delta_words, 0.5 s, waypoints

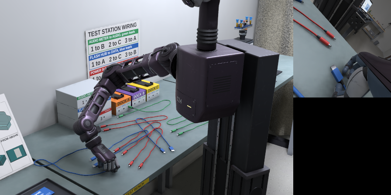R -142 792 1224, 0 100 0, 88 0 -48, 16, tips 14 19 91, 14 59 91, 6 36 62, -9 34 55, -18 33 50. Base. Camera 1642, 0 37 93, 100 -1 0

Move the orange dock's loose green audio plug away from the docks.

R up 39 near 1 close 1t500500500i501501500m500500500r500500500l500500500 B500500500
